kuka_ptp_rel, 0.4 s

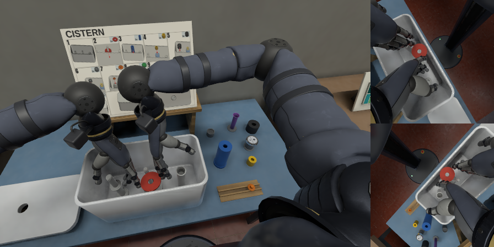R joints 91 31 -90 116 109 -102 7, 323 -137 276, -33 -72 -61, -8 66 -75, 89, tips 14 34 127, 23 127 113, 9 149 107, -15 131 110, -36 119 90. L joints 85 24 -88 105 104 -97 -19, 368 84 237, -15 63 -76, 35 76 55, 69, tips 15 -36 124, 22 -136 105, 4 -104 126, -13 -104 122, -28 -101 104. Torso joints 701. Base. Head -26 49. Camera 120 -34 669, 59 -28 -76, -44 -90 0

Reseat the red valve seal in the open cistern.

R: GRIP(90.5)
R: SET_middle({middle_x -10.7, middle_y -1.3, middle_z 1.1})
L: GRIP(72.3)
L: SET_index({index_x 9.6, index_y -2.5, index_z -2.2})
